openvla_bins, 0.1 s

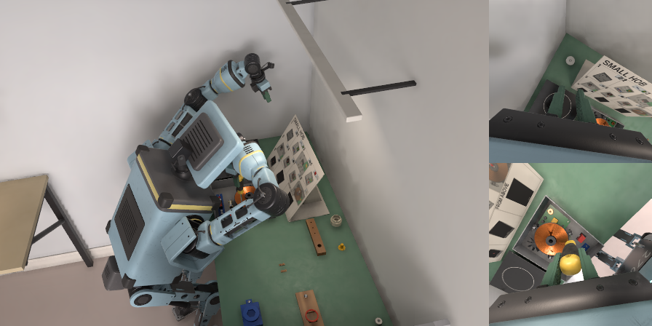R -21 76 1709, 9 72 68, -47 64 -61, 31. L 106 -305 1919, 34 60 73, 44 58 -68, 22. Base. Camera 1454, -8 -72 -68

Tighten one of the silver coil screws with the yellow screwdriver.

128 128 128 125 104 107 50 128 128 128 128 128 128 51 128 128 128
